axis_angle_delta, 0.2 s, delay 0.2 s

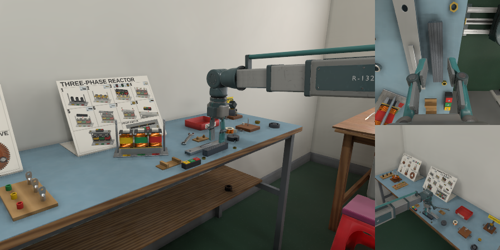R 710 -15 59, 0 0 -100, -100 -5 0, 35. Base. Camera 43 772 384, 70 -66 -26, -68 -73 1

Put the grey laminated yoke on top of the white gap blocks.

position: -0.1 0.1 -1.1; rotation: 0.34 -0.60 0.73 0.3
base: 0.0 0.0 0.0
